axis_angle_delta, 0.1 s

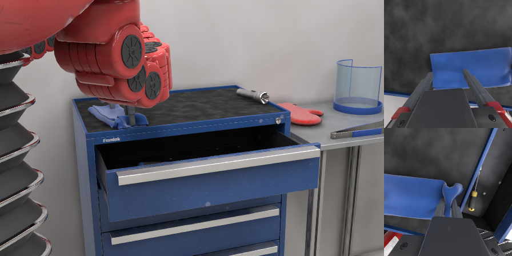R 628 128 982, 5 -3 -100, -53 -85 0, 15. L 732 289 1001, 13 -6 -99, -55 -84 -2, 76. Camera -561 -686 1399, 85 43 -30, 45 -89 -1

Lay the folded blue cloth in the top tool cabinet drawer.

right position: 0.0 -0.1 -0.2; rotation: -0.48 0.70 -0.53 0.4; gripper: 0.7
left position: -0.1 -0.3 -1.0; rotation: -0.88 0.33 0.33 0.8
